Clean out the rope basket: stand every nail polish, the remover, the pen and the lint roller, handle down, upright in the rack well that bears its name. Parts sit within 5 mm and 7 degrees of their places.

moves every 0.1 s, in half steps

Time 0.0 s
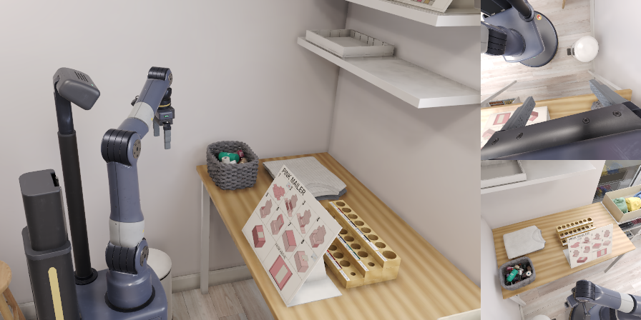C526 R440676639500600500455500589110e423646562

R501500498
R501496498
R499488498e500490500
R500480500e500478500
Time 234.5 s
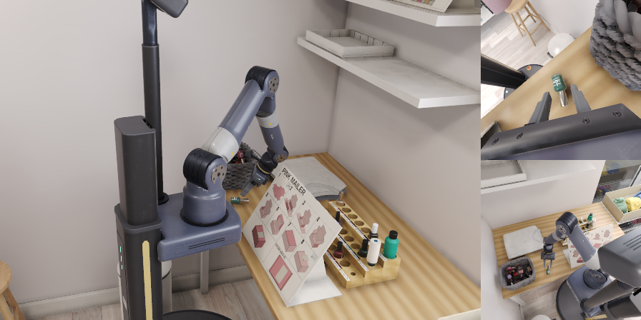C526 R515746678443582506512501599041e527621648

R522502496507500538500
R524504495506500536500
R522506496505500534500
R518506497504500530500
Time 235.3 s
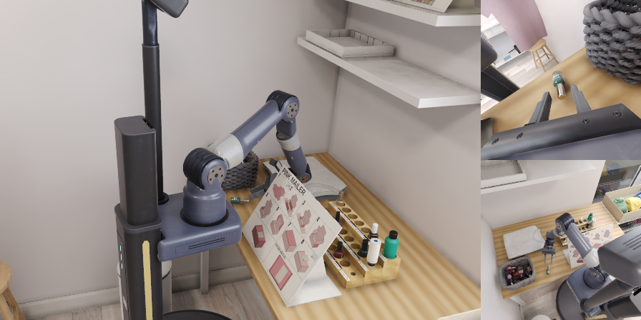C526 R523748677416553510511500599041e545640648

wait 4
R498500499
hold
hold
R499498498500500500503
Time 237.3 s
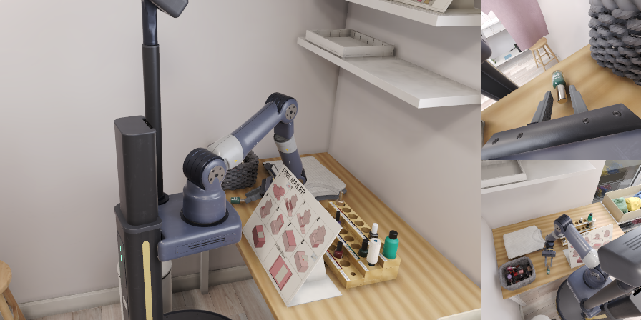C526 R518753677416553508509499600034e544643650

R491506498
R491508498500498500503
R493508498
R491506498500500500496
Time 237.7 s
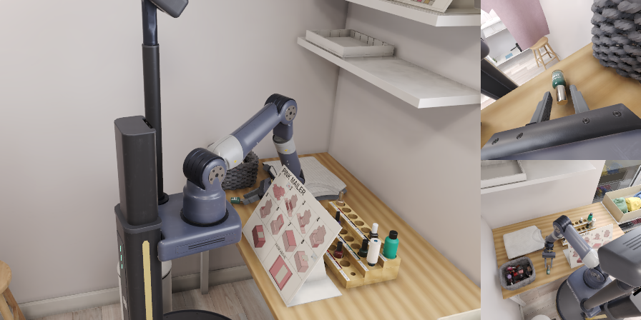C526 R516755677415553507508500600036e544645652

R491506496
R491506496
R491506498
R494504500
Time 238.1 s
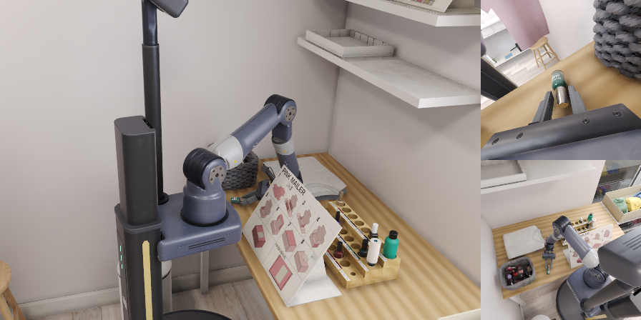C526 R514756677415553507508500600032e543646653

R498502499
hold
R499500498
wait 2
R499498498500500500495
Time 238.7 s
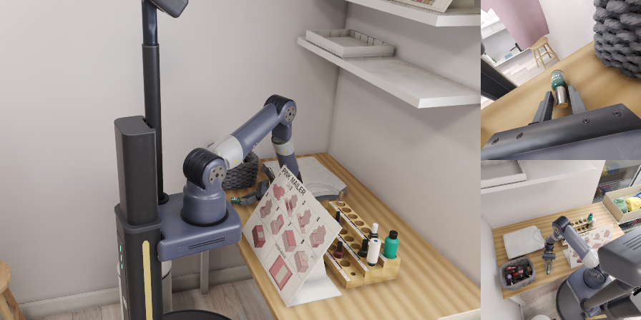C526 R514757677415553507508500600032e543646653

hold
R499498498500500500495
R499500498500500500495
R499500498500500500495
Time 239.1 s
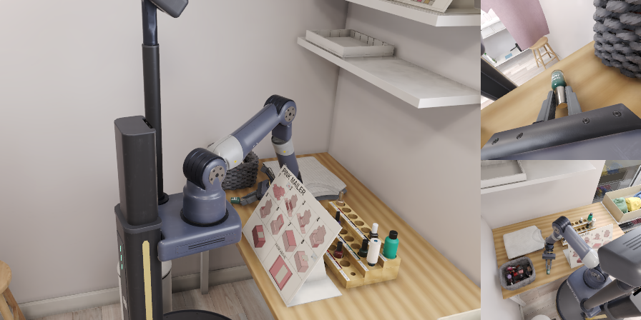C526 R514757677415553507508500600019e543646653

R498498499500500500495
R498498499502500499495
R499498498
R501498498500500500495
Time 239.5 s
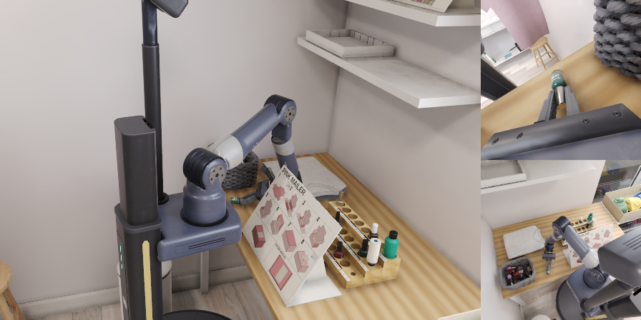C526 R514757677415553507508499600019e543646653

R499498498
hold
hold
R499496498
R499492498
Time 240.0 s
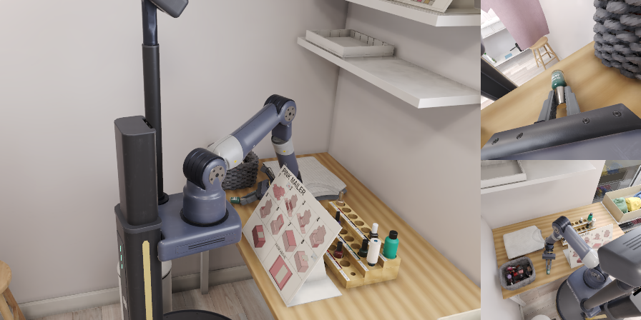C526 R514756677415553507508500600019e543646653

R499486498
R499476498
R499460496
R501446496499500498500
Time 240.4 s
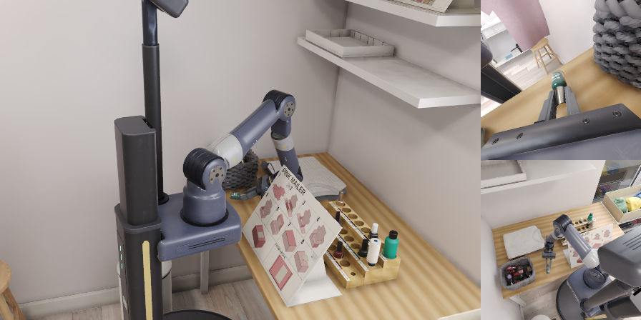C526 R514750677416553507508500600019e542641652

R515440494498500494500
R534440488497500490500
R559448481496500480500
R578454474494500473500
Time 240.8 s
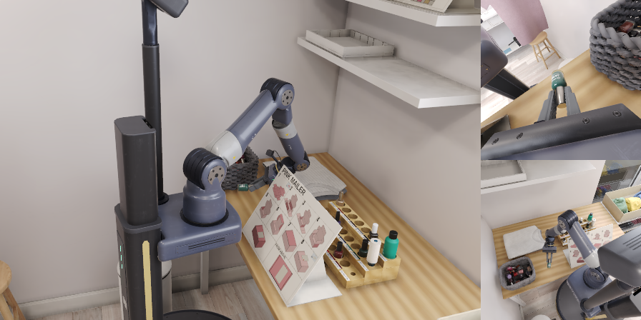C526 R524738674423563506509501600019e539628645

R587458469491502469500
R588460467491504467500
R588458465491504467500
R587454463491506467500
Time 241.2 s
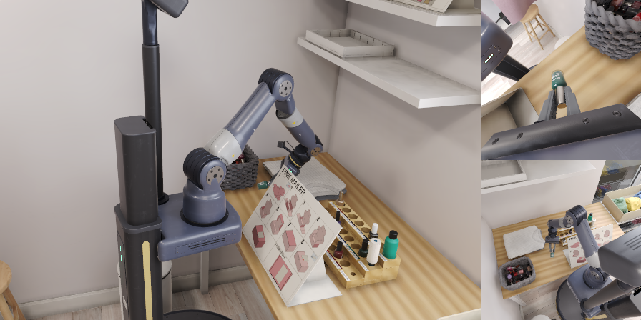C526 R544729667440580503513505599019e536617635

R586450459491506467500
R581448456491508467500
R579446455491508467500
R578446453491510469500
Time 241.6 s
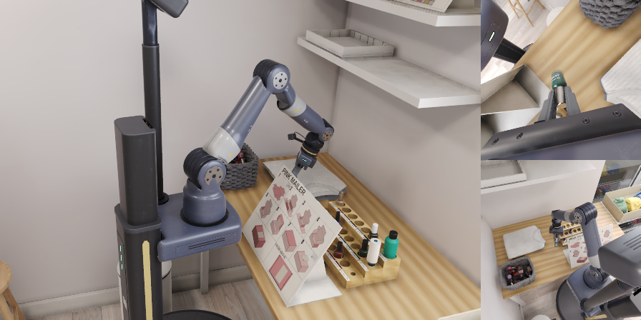C526 R562717657461592501521508598019e531608625

R573448448491510469500
R570450445489510470500
R567456442489512470500
R565464438489514470500
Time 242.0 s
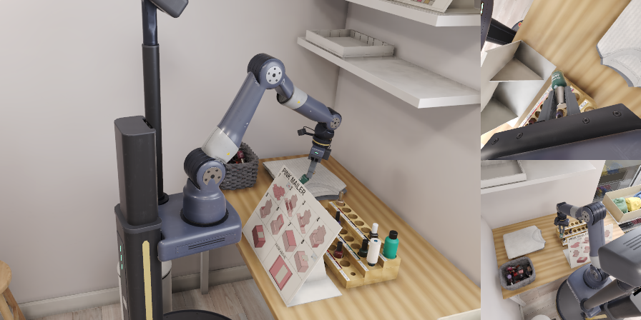C526 R576708647480598497530509595019e526601617

R564472432487514470500
R563478428485512471500
R560486425485512471500
R557494423488512472500
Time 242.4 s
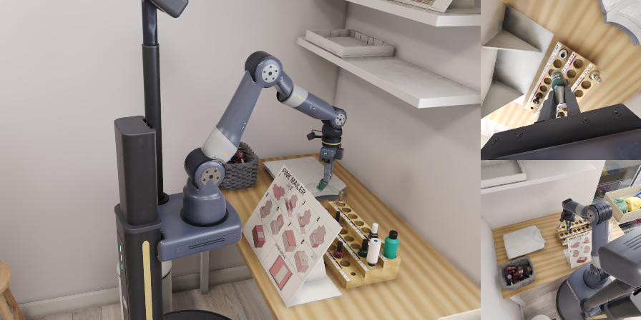C526 R591703630504599487543510590019e524598611

R555502422488512472500
R552508421486510473500
R548518422487508475500
R545526418488506474500
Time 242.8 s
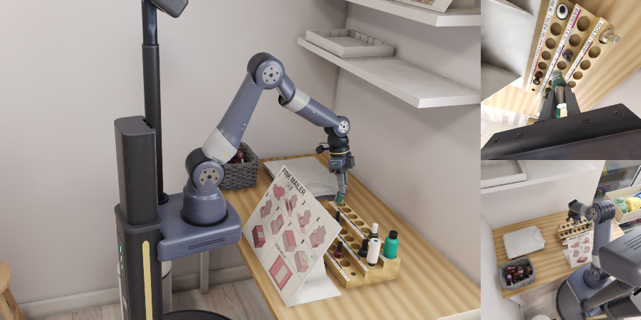C526 R601705615519596478550509586019e525598607

R544532413490504474500
R540536414490500474500
R532538422493498475500
R523538435496496478500
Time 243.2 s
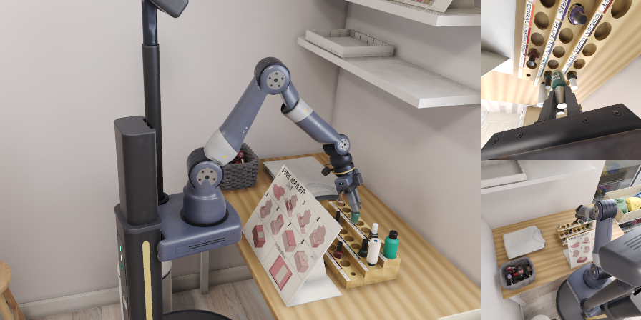C526 R611714595539588472553504585019e530601602

R513540452499494484500
R506542469501494489500
R502544485501496496500
R498544494
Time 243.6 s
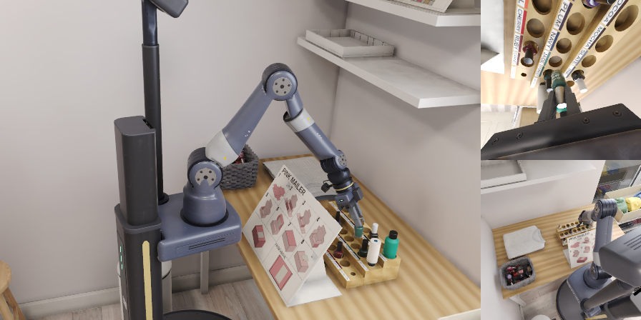C526 R613723589546585474550500587019e535604599

R498540499
R498532499
R498522501
R499512498
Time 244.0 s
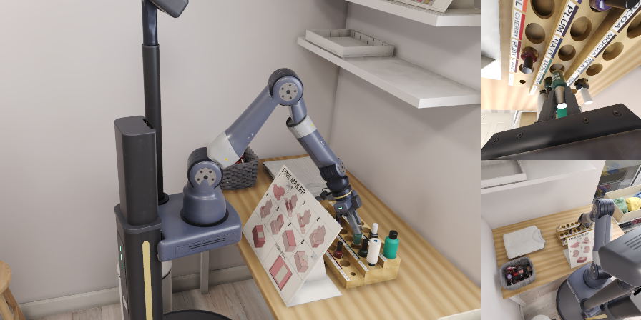C526 R613729589545585474550500587019e540608600

hold
hold
R498500501
hold
hold
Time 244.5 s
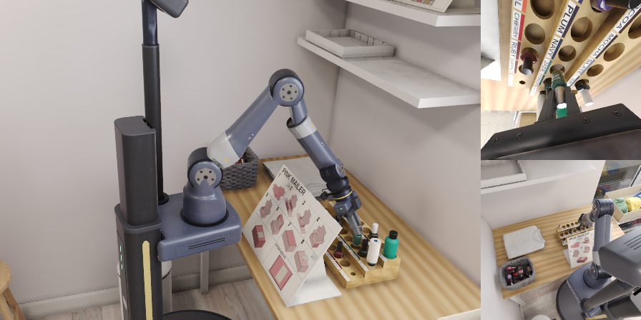C526 R613730589545585474550500587019e541609600

hold
hold
R500502500499500498500
R500504500
R498508501
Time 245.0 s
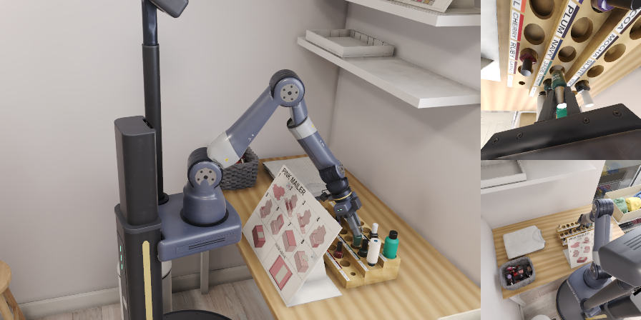C526 R613731589546585474550500587019e541609600

R498508501
R501508502
R500508500
R498510501
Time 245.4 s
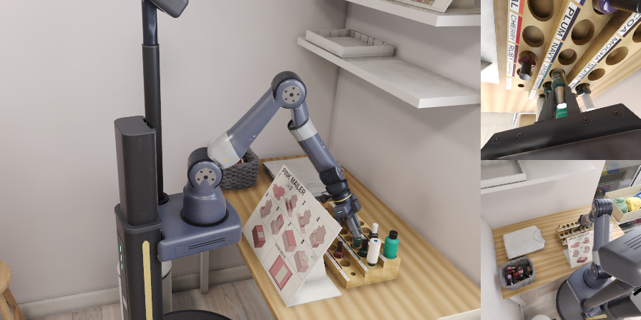C526 R613733589546585474550500587019e543610600

R498510499
R499508498
R499508498
R498508499
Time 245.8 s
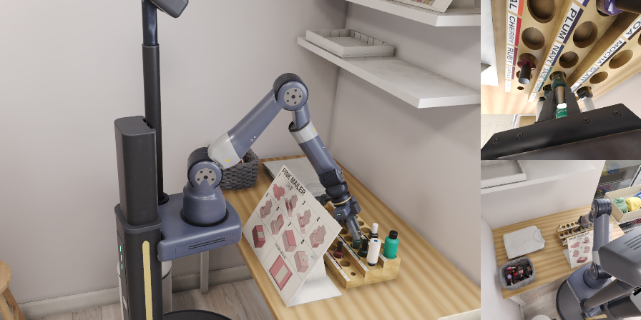C526 R613735589546585474550500587019e544612600

R498508501
R498508501
R500510500
R499510498
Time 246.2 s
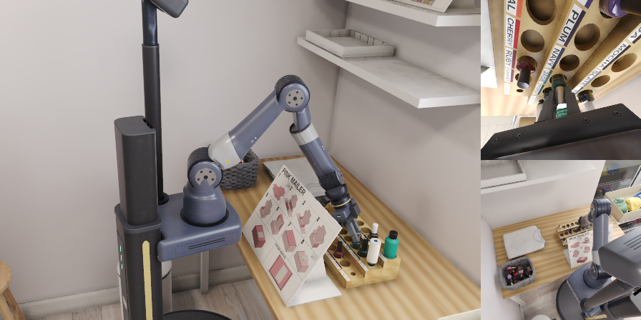C526 R613737589546585473550500587019e546613600

R498498501
R498498499
hold
hold
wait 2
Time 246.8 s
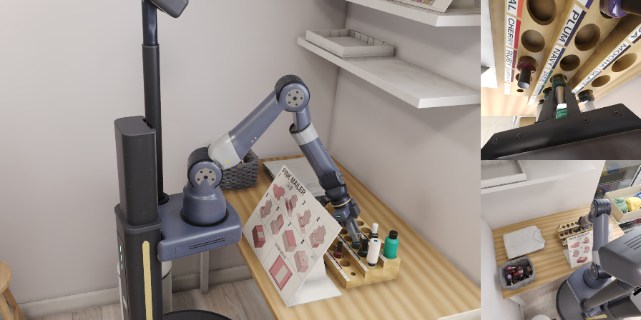C526 R613737589546585474550500587019e546613600

R500500500500500500514
R500500500502500499508
hold
hold
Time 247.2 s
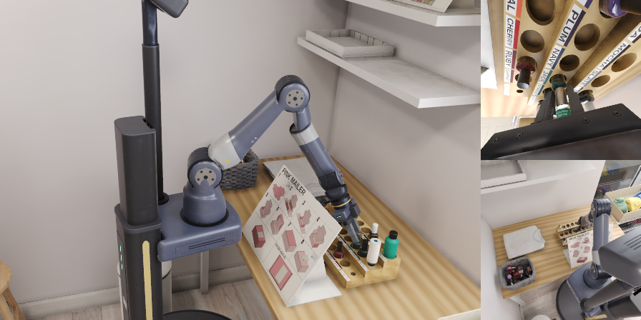C526 R613737589546585474550499587027e546613600

hold
R498496499
R496492501
R494484502
R494474502
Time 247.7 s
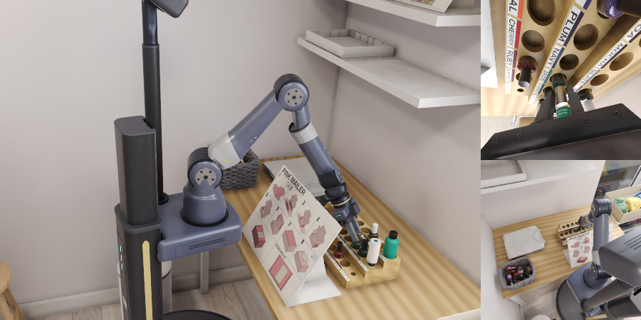C526 R613736589546585474550499587027e544612600

R492464502
R491456505
R491448505
R490446503
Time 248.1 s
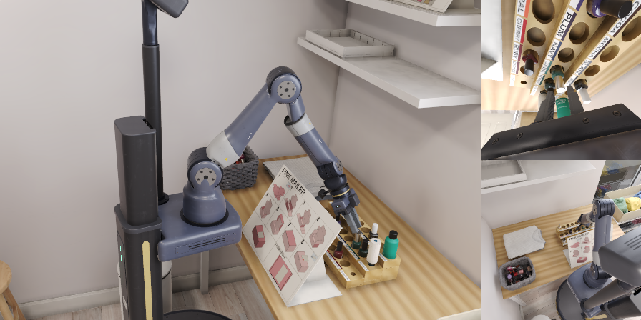C526 R611726590546585474550499587027e538606600

R492456502
R496470501
R498484501
hold
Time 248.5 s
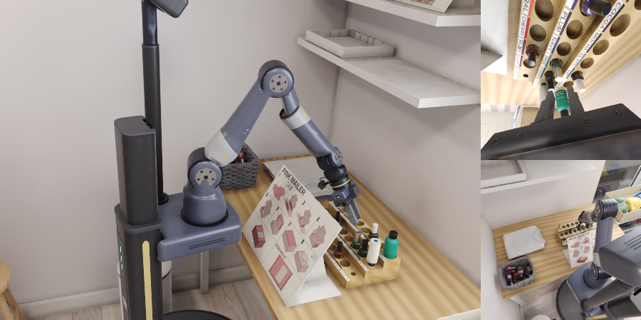C526 R610719591546585474549499587027e532602600

hold
R499498511500498500505
R501498525500498500506
R501496546501496502500
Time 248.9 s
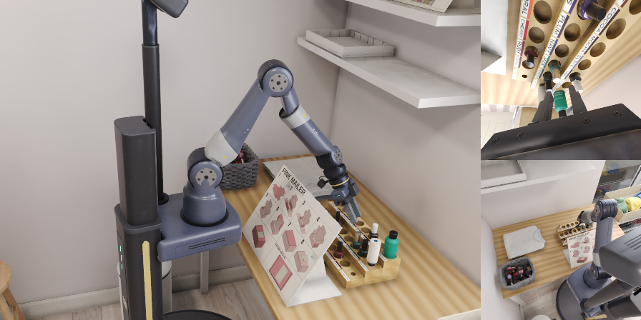C526 R610719593546585475549500587033e532602601

R498496567503494503506
R495494585504492505500
R492494596504490505506
R485496600504490505500
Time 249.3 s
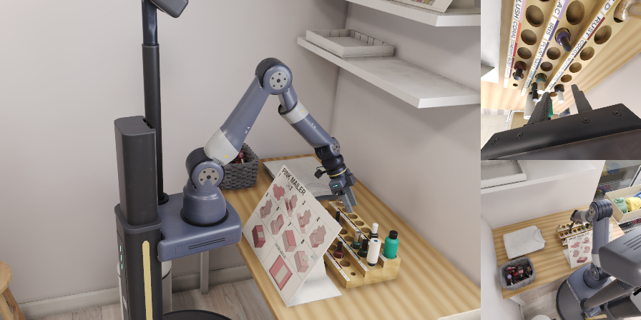C526 R610718611545587479544499590045e531602608

R479496602506490507506
R474494599506490507500
R468494599504488507505
R463496598505488509500
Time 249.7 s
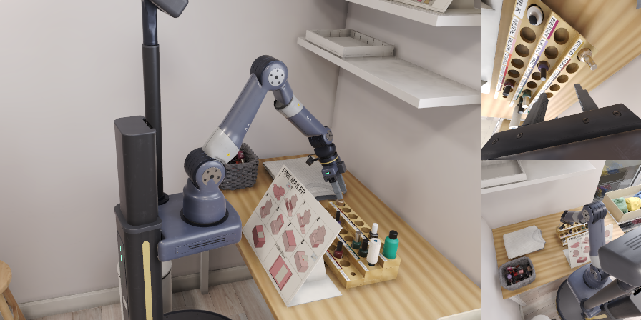C526 R604717634542590485536499593056e528602617

R460496594507488509505
R456496594507488509500
R451496591505488509506
R447496590505488511500
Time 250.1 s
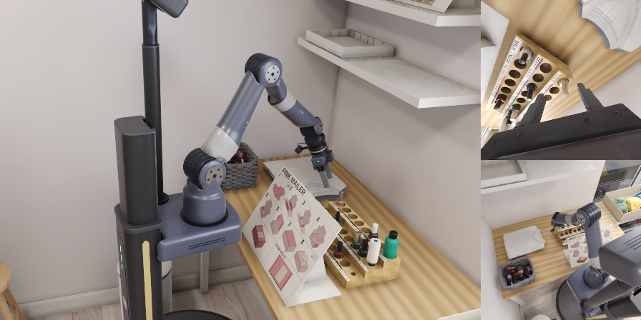C526 R594717655537593492528497596067e524603624

R443494585505488511505
R439494584505486511500
R436494581505486511504
R433494577505486511500
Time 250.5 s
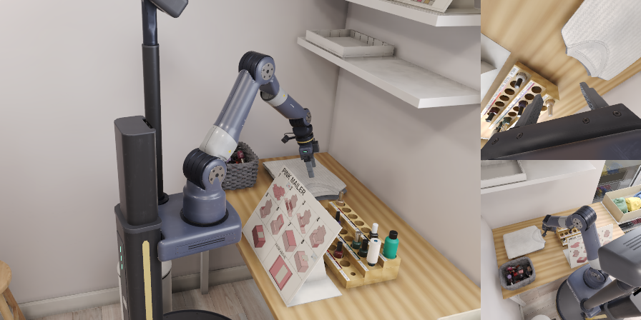C526 R581716674530595498519496598076e519603631

R430494576506486513505
R427496571504486513500
R426498567503486512505
R423500566503486512500
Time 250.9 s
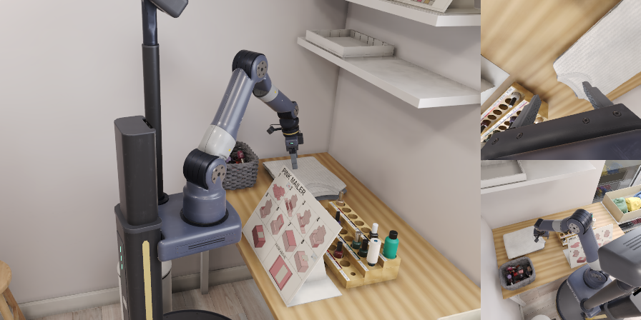C526 R565715690521598503508495599086e513603636

R421502564504486513500
R416504563504486513500
R415506560502486514500
R415508558502484514500
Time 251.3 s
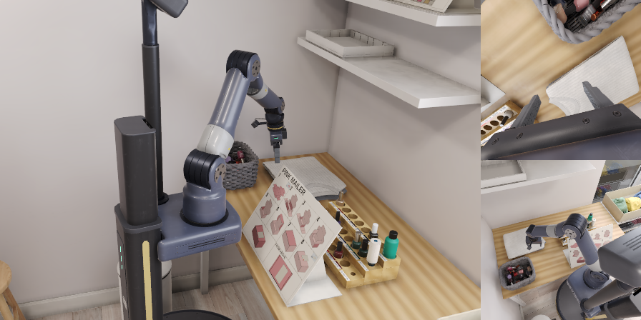C526 R547716704511599507498493600086e508605643

R412510554502484514504
R411508552502484514500
R408510549501484516500
R407514545501484516500
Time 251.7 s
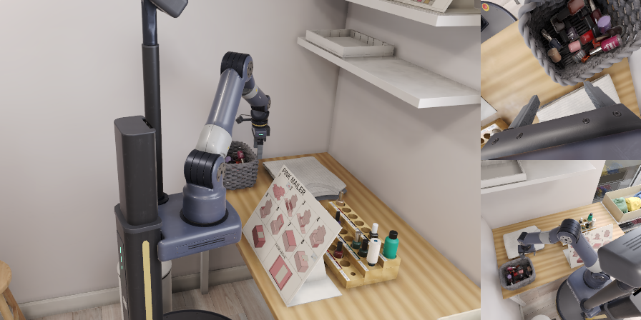C526 R527719716499600508487492599090e503608649

R406516541500484515500
R403516538500486515500
R404514534500486515500
R406516527499484513503
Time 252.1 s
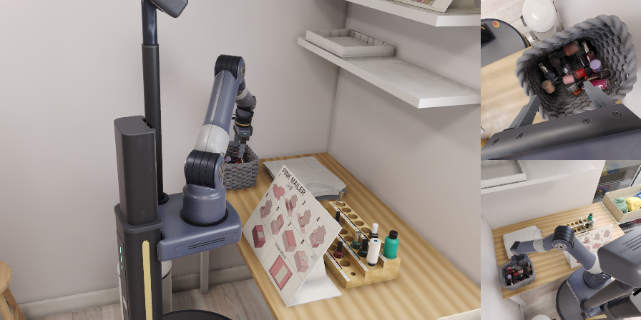C526 R509722724489599506478491597090e497613656

R415518522499486513500
R438526516501490510495
R461536509500494506500
R480540504
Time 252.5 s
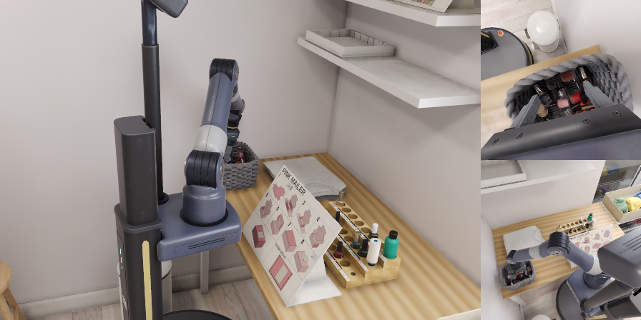C526 R493727729481598504470490595087e492617662

R494538500
R501528498
R501516498
hold
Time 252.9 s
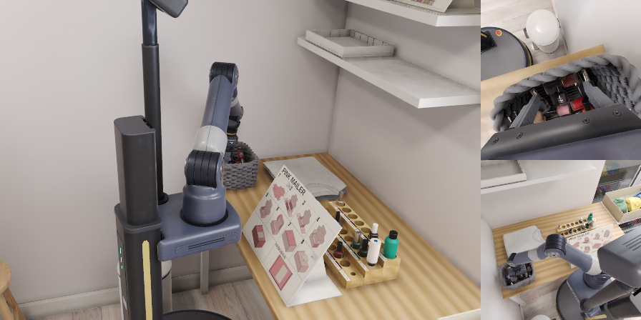C526 R491735730481598504469490595087e492621665

R499500498
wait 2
R499500498
R499502498
R499506498
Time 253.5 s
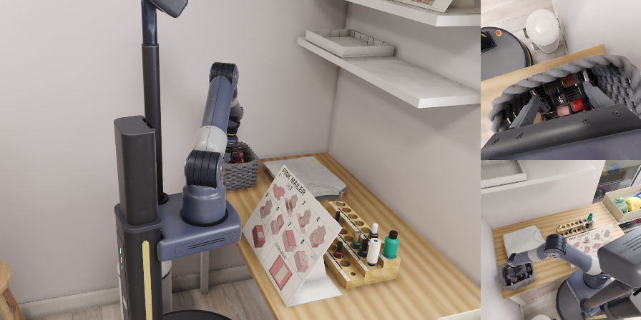C526 R491736730481598504469490595087e492621665

R498508501500498500500
R498508501
R498508501
R498508501
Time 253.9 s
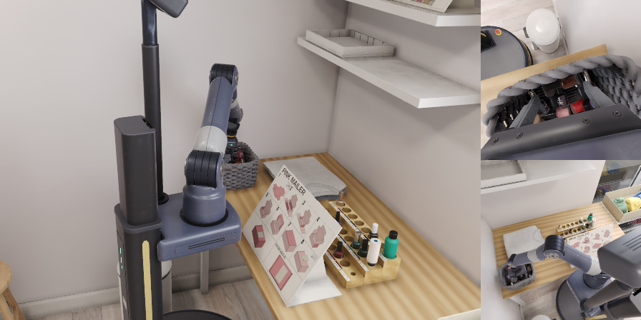C526 R491738730481598504468490594087e492623666

R498510501499498498500
R498510501
R498510501498498501500
R498510501
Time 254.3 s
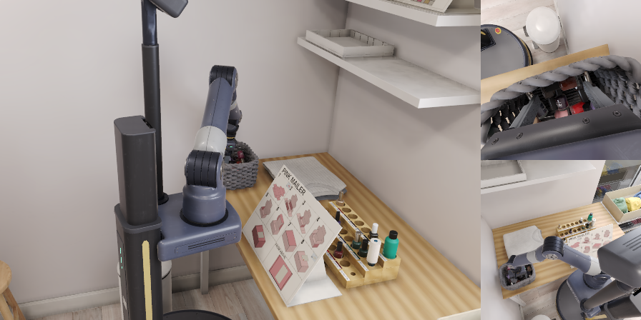C526 R490740731481598502467491594087e492625668

R498510501
R498508501
R498508501
R498508499500498500500
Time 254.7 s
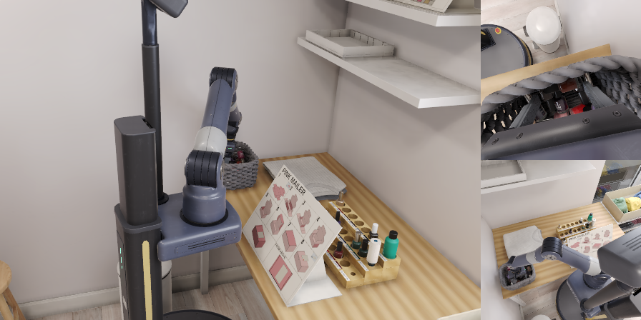C526 R490743731481598502467491594087e492627669

R498508499
R498510499
R498510499
R498510499
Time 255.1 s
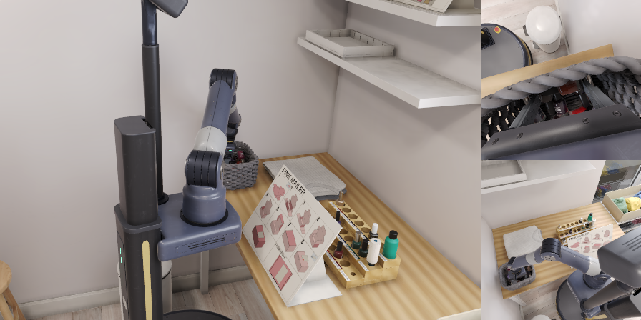C526 R489745731481598502466492594087e492628670

R498510499
R497508497
R497508497
R499506498
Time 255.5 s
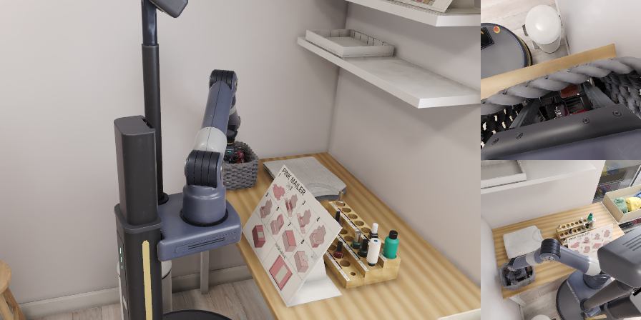C526 R489747731481598502466492594087e492629671

R500506500
R499504498
R498502499
hold
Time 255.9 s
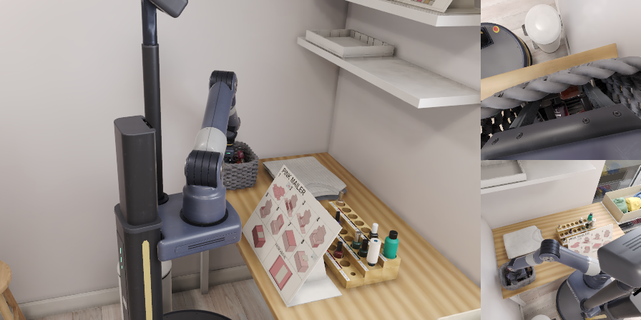C526 R489749731481598502466492594087e492630671

hold
R501498498499500498495
hold
R499498498500500500495
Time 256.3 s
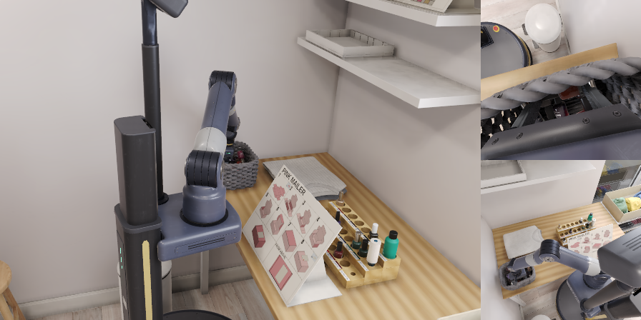C526 R489749731481598502466492594082e492630671

hold
R499500498500500500495
hold
R499498498500500500495
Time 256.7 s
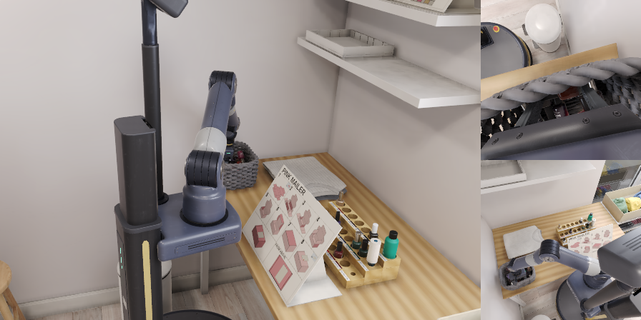C526 R488749731481598501466492594074e492630672

hold
R501498498500500500495
hold
R499498498500500500504
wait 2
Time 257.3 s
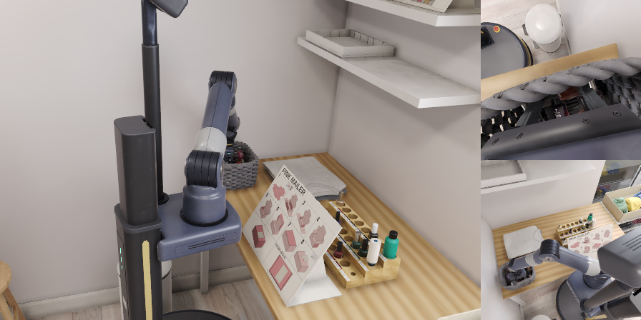C526 R488749731481598501466492594073e492630672

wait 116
R502496499
R504494499
R506488500
R509482502
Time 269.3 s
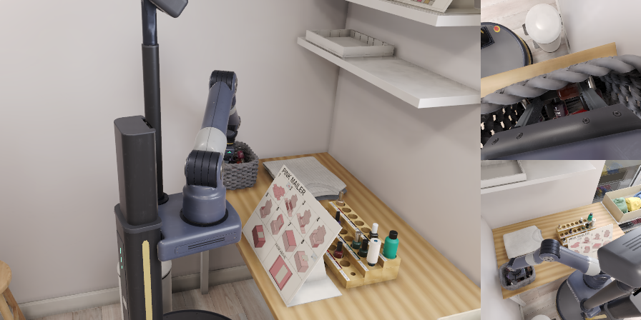C526 R489747732481598501466492594073e492630671

R511470503
R513458502
R515444502
R515434500
